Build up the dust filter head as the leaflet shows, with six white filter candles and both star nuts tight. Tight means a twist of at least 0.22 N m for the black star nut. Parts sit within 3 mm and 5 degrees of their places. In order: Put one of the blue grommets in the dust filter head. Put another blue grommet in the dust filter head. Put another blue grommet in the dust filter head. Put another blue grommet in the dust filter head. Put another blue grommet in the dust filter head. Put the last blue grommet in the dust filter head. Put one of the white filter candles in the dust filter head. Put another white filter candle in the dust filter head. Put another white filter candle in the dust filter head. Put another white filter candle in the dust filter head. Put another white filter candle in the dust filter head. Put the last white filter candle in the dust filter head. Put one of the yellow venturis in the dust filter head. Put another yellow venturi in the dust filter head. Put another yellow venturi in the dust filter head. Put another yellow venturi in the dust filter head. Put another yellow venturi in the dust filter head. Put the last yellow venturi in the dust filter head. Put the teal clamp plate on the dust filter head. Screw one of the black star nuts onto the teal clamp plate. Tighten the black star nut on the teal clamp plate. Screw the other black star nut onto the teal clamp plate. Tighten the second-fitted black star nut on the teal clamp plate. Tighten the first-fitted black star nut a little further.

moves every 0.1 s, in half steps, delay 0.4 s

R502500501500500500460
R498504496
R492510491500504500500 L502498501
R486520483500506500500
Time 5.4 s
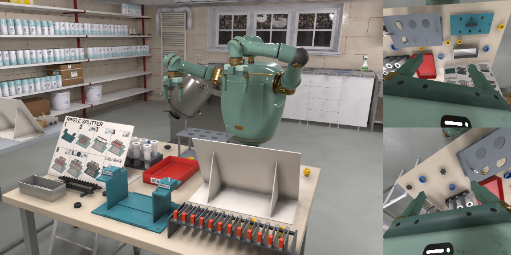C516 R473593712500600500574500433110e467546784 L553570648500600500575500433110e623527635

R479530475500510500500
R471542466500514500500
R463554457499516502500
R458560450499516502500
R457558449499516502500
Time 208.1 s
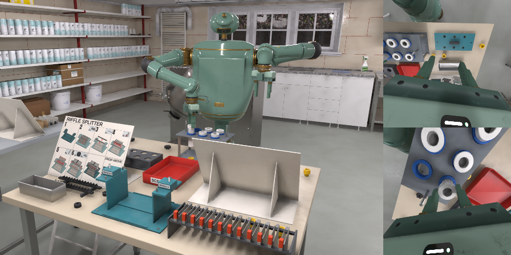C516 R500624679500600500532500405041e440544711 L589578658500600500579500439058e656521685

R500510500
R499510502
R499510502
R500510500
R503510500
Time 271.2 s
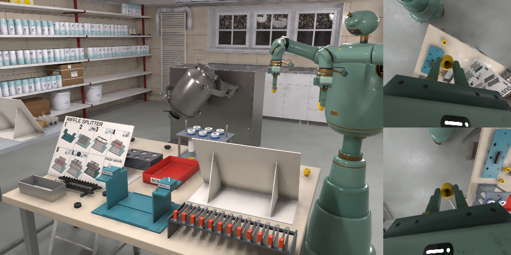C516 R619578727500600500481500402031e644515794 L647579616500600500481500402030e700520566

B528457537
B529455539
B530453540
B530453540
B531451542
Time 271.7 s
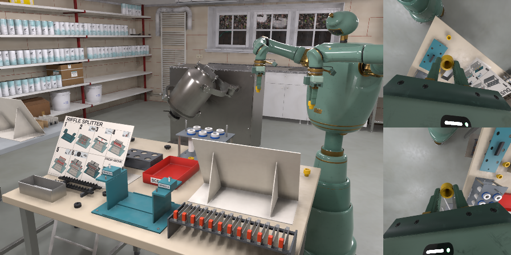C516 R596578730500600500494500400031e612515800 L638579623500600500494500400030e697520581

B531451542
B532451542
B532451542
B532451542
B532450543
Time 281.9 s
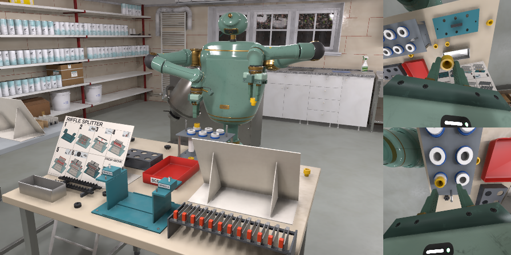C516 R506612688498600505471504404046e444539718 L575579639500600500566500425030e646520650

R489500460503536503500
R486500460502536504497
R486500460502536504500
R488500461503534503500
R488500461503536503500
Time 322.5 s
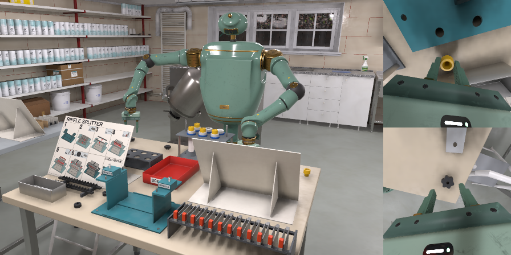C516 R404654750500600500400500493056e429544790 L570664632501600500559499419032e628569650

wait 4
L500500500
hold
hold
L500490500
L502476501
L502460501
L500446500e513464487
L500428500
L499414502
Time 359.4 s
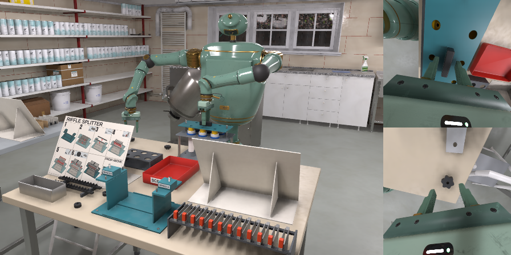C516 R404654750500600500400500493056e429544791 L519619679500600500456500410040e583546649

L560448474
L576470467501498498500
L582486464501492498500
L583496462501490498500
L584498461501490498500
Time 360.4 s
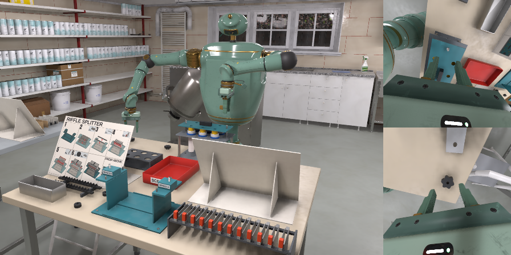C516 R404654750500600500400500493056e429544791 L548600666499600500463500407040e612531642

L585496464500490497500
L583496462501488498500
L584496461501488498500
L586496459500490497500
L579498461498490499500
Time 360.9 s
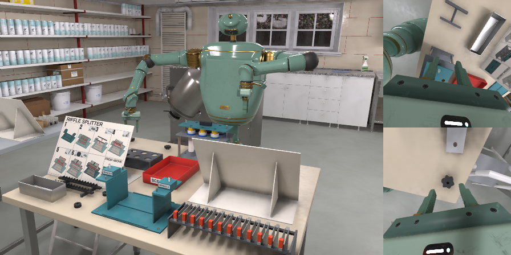C516 R404654750500600500400500493056e429544791 L571599656500600500474500403040e639532646

L569498466500490500500
L556496473501490498500
L546494479500492497500
L534496484
L522498489500498500500
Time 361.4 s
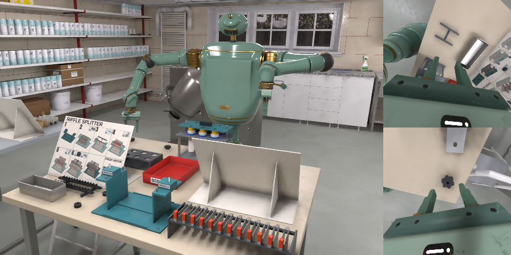C516 R404654750500600500400500493056e429544791 L593598645499600500484500401040e662534658

L511500496500498500500
hold
hold
hold
hold
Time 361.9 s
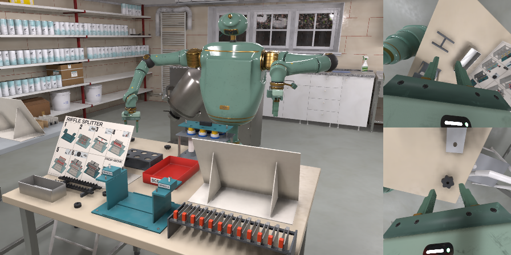C516 R404654750500600500400500493056e429544791 L603597641500600501489501401040e670535665

R500506500500500500496
R500512500
R499522502500500500496
R499528502
R498530499500498500500
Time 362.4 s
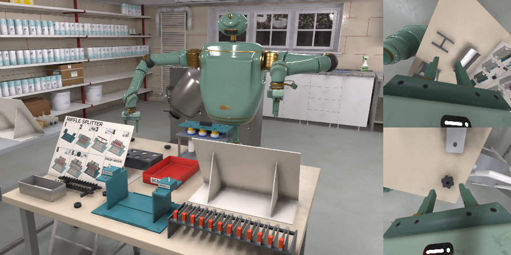C516 R404654750500600500400500493055e429544791 L603598641500600500489500401040e670535665

R498530499
R499524502
R499518502
R499514502
R502510501
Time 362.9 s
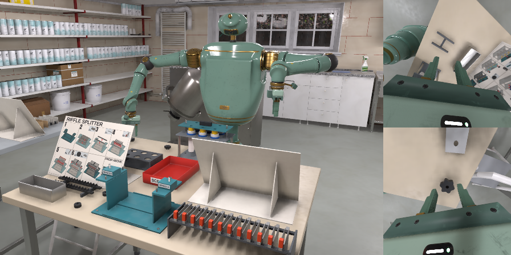C516 R404661750500600500400500492048e428547786 L603598641500600500489500401040e670535665

hold
hold
hold
R500504500
R498510499
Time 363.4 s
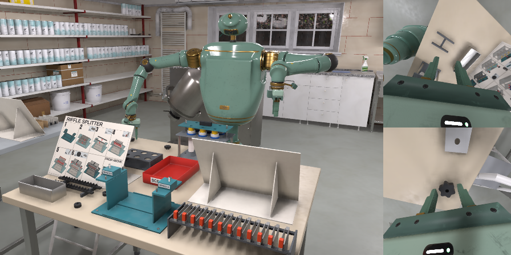C516 R404665750500600500400500492048e428550782 L603598641500600500489500401040e670535665

R500510497
R501508498
R500504500499500502500
hold
hold
hold
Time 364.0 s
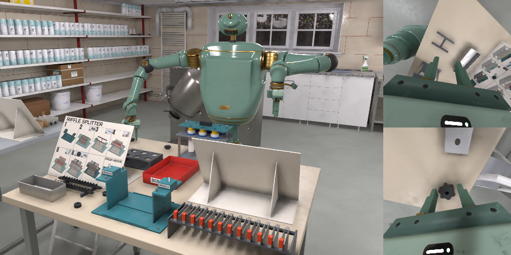C516 R404667750500600500400500492048e428551781 L603598641500600500489500401040e670535665

R500500500500500500493
hold
R500498500500500500493
hold
R500500500500500500493
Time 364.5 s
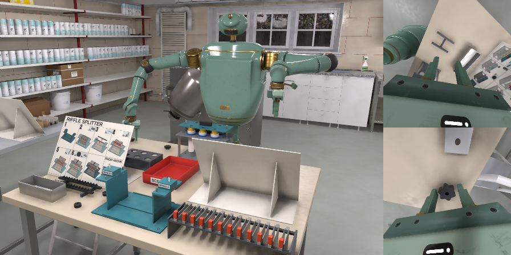C516 R404668750500600500400500492046e428552781 L603598641500600500489500401040e670535665

hold
hold
R502498501
hold
hold
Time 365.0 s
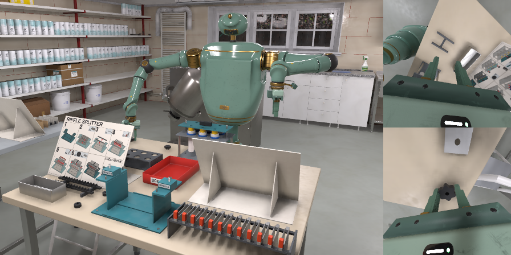C516 R404668750500600500400500492036e428552781 L603598641500600500489500401040e670535665

hold
R500492500
R500482500500498500500
R500472500498492499500
R502460501500484500500
R504448498500474500500
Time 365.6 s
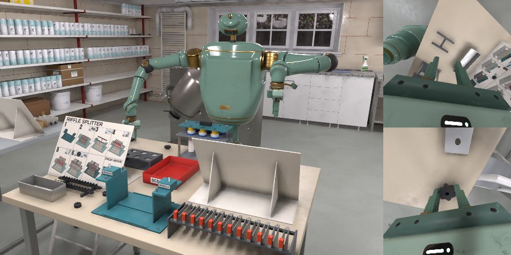C516 R404668750500600500400500492036e428552781 L603598641500600500489500401040e670535665

R505440497500466500500
R509436495501464498500
R516436493501466498500
R521438487500466500500
R527444480500464500500
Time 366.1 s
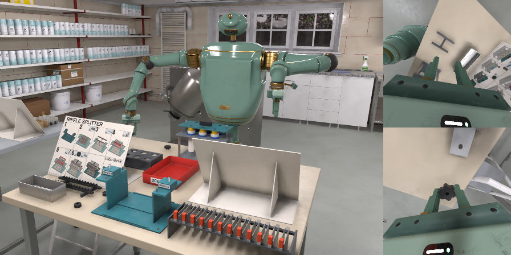C516 R404657749499600499403499476036e429546788 L603598641500600500489500401040e670535665

R533450476501464498500
R539454472501464498500
R544460472500466500500
R547464471500466500500
R551470470501464498500
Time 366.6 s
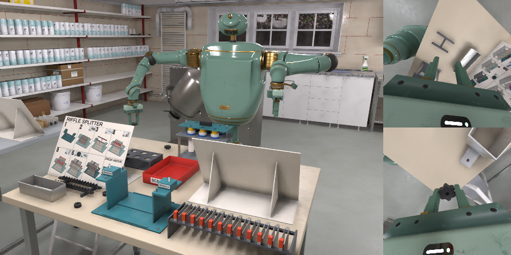C516 R410640746499600499416499445036e432541799 L603598641500600500489500401040e670535665

R554472466501464498500
R552474465498464499500
R548474467498466499500
R548472467501466498500
R549470465500464500500
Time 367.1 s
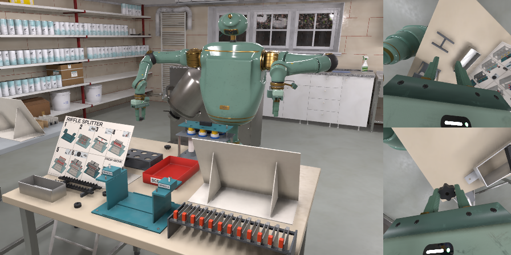C516 R422630738500600500440500420036e433539801 L603598641500600500489500401040e670535665

R552472462500464500500
R551474464500466500500
R551472467501466498500
R551470467501466498500
R551472467500464500500
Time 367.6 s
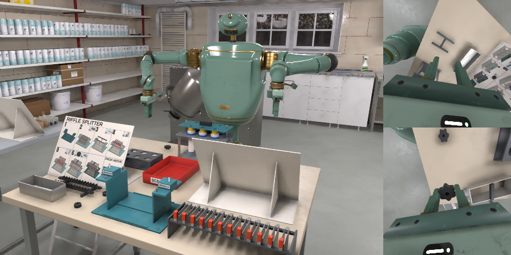C516 R436622728500600499470499404036e431540796 L603598641500600500489500401040e670535665

R551472467500464500500e489496454
R551472467500464500500e490492450
R551474467500464500500e491494445
R550476468500466500500
R550476468500466497500
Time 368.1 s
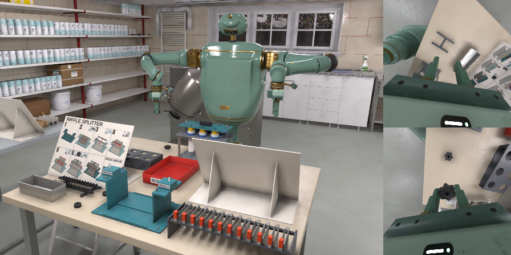C516 R449615719500600500501500400036e428541786 L603598641500600500489500401040e670535665

R552478468500466497500 L500498500
R554482469500464500500
R554486469500464500500
R555488468500466500500
R558492467500466500500
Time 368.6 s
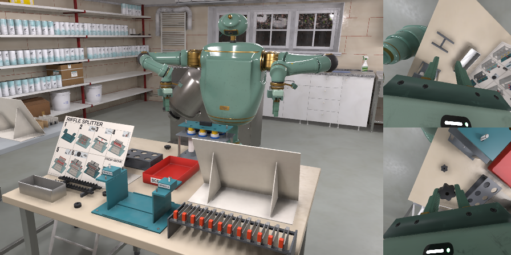C516 R465607709500600500537500407036e426540771 L603598641500600500489500401040e670535665

R561496467498464499500
R560500469498464499500
R555506471500466500500
R543518476500470500500
R531530484498474499500
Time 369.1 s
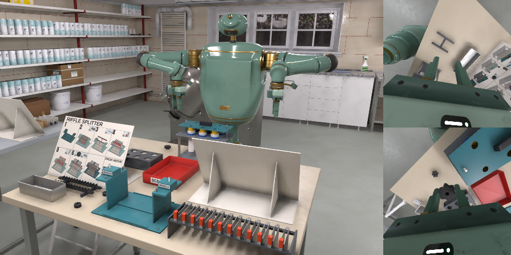C516 R480604700500600500567500425036e428538751 L603598641500600500489500401040e670535665

R514532493498484499500
R504528498
R500522500500498500500
R500514500
R502506501
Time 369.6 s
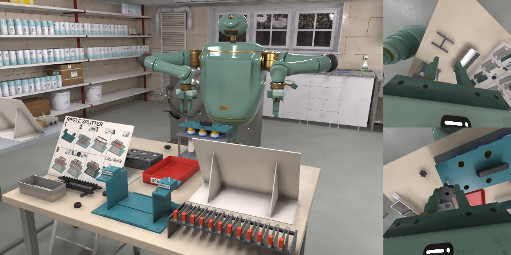C516 R492609694500600500585500448036e433539734 L603598640500600500489500401040e670535665

hold
hold
hold
hold
R498500499
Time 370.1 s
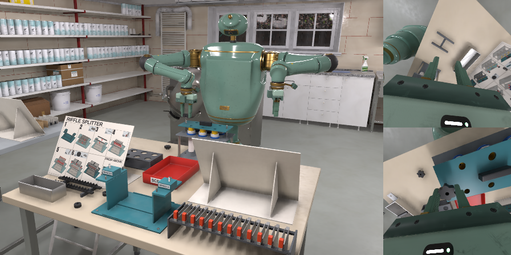C516 R493614693500600500586500449036e434542733 L603598640500600500489500401040e670535665

R497502497
R496504499
R497504500
R500504500
R500504500
hold
R500502500
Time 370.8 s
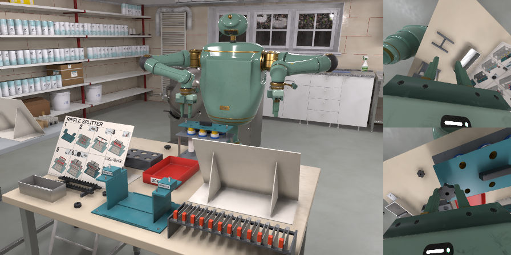C516 R492614693500600500586500449036e434543733 L603598641500600500489500401040e670535665

hold
hold
hold
R502498501
hold
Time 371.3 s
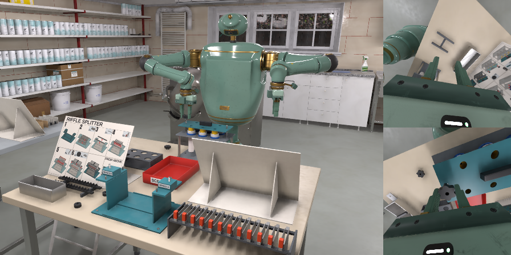C516 R492615693500600500586500449036e434543733 L603598641500600500489500401040e670535665

R502500501
hold
R500502500
R500502500
R500502500
R502502501
R502502501
R500502500
R500502500
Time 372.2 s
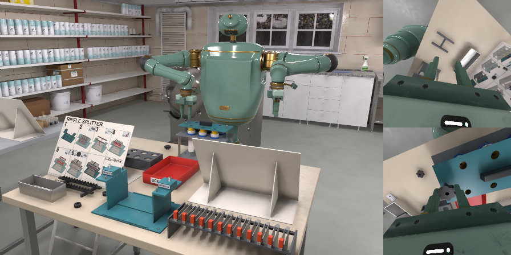C516 R492616693500600500586500449036e434543733 L603598641500600500489500401040e670535665

R500504500
hold
R500502503
R500504503
hold
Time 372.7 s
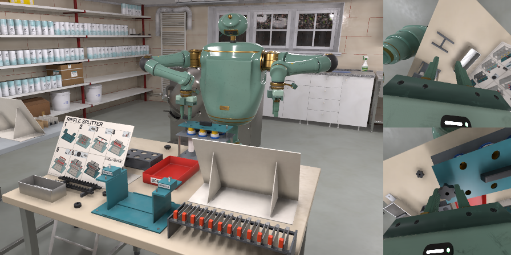C516 R492617693500600500586500449036e434544733 L603598641500600500489500401040e670535665

R500502500
R500502500
hold
hold
hold
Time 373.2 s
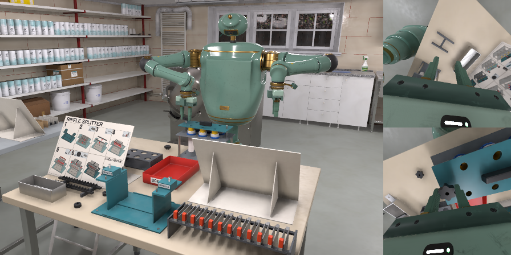C516 R492618693500600500586500449036e434545733 L603598641500600500489500401040e670535665

R500500503
R500502503
hold
R500504500
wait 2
R500502503
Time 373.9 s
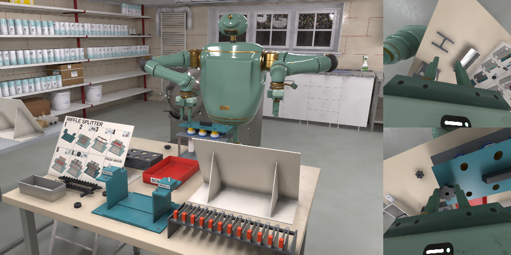C516 R492618693500600500586500449036e435545733 L603598641500600500489500401040e670535665

R500504503
hold
R500502503
R500504503
hold
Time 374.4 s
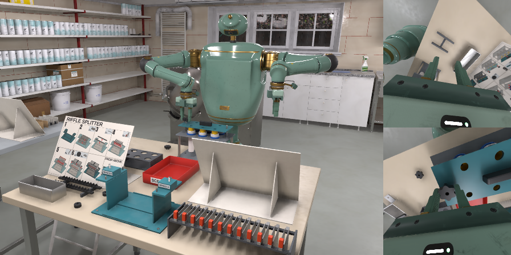C516 R492619693500600500586500449036e435545733 L603598641500600500489500401040e670535665

R500500503
hold
hold
hold
hold
hold
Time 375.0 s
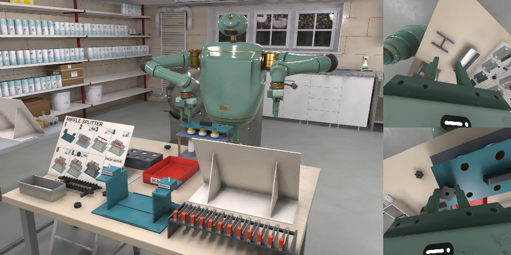C516 R492620693500600500586500449036e435545733 L603598640500600500489500401040e670535665

R500500503500500500507
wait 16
R500500503501508498500
R500500503501520498500
R500500503500528500500
R500500503500526500500
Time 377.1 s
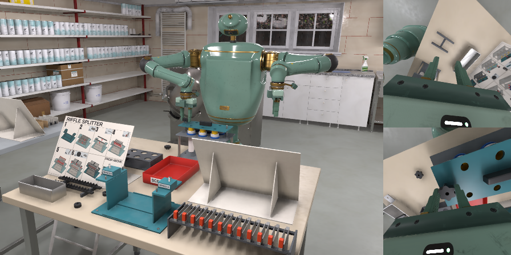C516 R492620693500600500586500449036e435545733 L603598640500600500489500401040e670535665

R500500503500518500500
R499500504500512500500
R499500504500510500500
R500500503500510500500
R500500503500510500500
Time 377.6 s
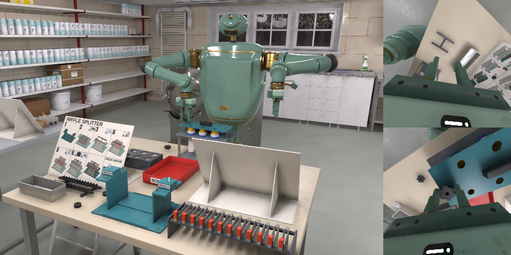C516 R492620693500600500576500435036e434547734 L603598640500600500489500401040e670535665

R500500503500510500500
R500500503500512500500
R500500503500512500500
R500500503500510500500
R500500503500510500500
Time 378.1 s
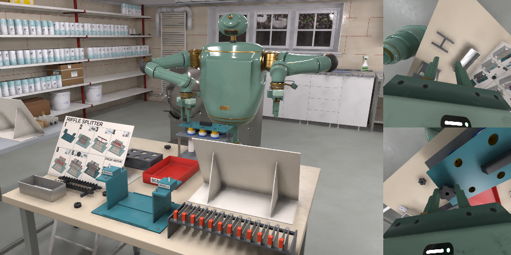C516 R492620693500600500570500428036e434547734 L603598640500600500489500401040e670535665

R500500503500510500500
R500500503500510500500
R500500503500510500500
R500500503500512500500
R500500503500512500500
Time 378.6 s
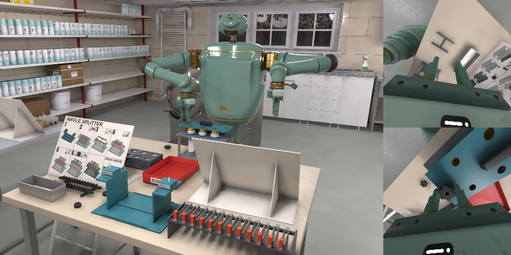C516 R492620693500600500562500421036e434548734 L603598640500600500489500401040e670535665

R500500503500510500500
R500500503500510500500
R500500503500516500500
R500500503500524500500
R500500503500528500500
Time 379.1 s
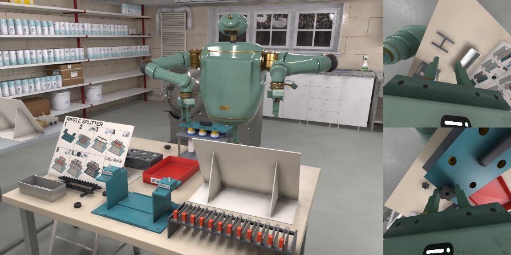C516 R492620693500600500554500416036e434549734 L603598640500600500489500401040e670535665

R500500503501530498500
R499500504501532498500
R499500504500532500500
R499500504500530500500
R500500503500530500500
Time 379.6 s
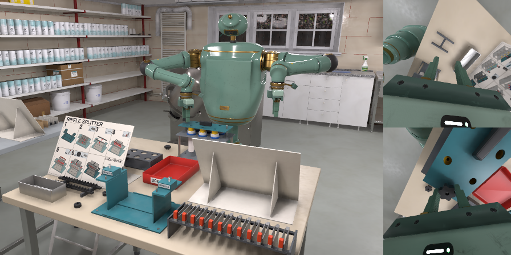C516 R492620693500600500538500408036e434550735 L603598640500600500489500401040e670535665

R500500503500532500500
R500500503500524500500
R500500503500512500500
hold
hold
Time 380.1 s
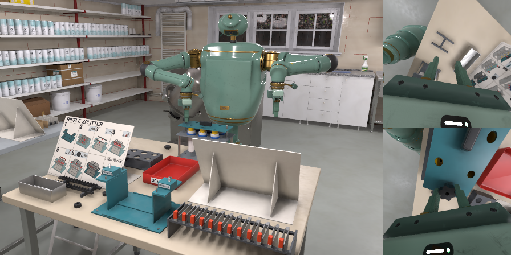C516 R492620693500600500513500401036e434552735 L603598640500600500489500401040e670535665

R500500503500518500500
R500500503500550500500
R500500503500570500500
R500500503500576500500
R500500503500578500500
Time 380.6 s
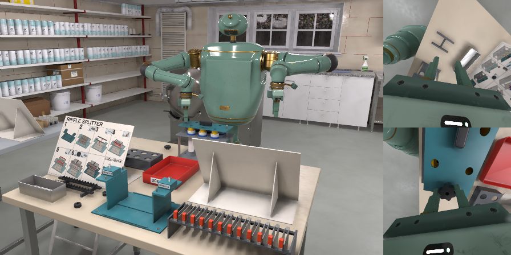C516 R492620693500600500499500400036e435553736 L603598640500600500489500401040e670535665

R500500503500578500500
R500500503500580500500
R500500503501578498500
R500500503501578498500
R500500503500578500500
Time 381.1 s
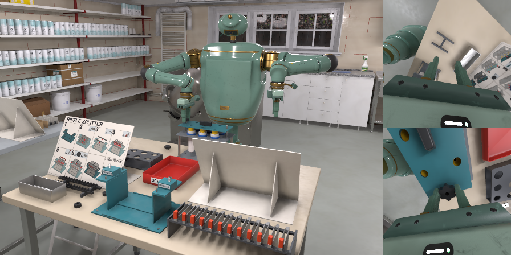C516 R492620693500600500442500419036e435558737 L603598640500600500489500401040e670535665

R500500503500578500500
R500500503501578498500
R500500503501578498500
R500500503500578500500
R500500503500578500500
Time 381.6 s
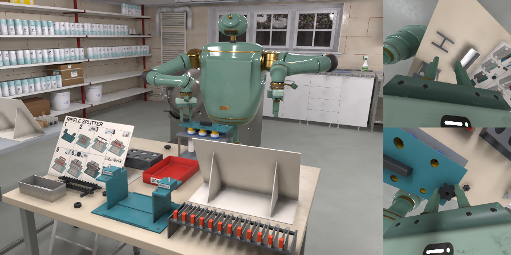C516 R492620693500600499402500480036e436564739 L603598640500600500489500401040e670535665

R500500503501578498500
R500500503501578498500
R500500503500578500500
R500500503500578500500
R500500503500578500500
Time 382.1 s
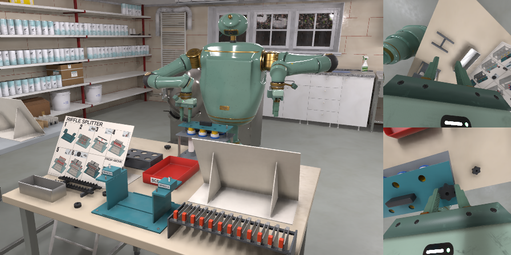C516 R492620693500600500411500545036e438569741 L603598640500600500489500401040e670535665

R500500503500578500500
R500500503498576499500
R500500503498576499500
R500500503500576500500
R500500503500576500500
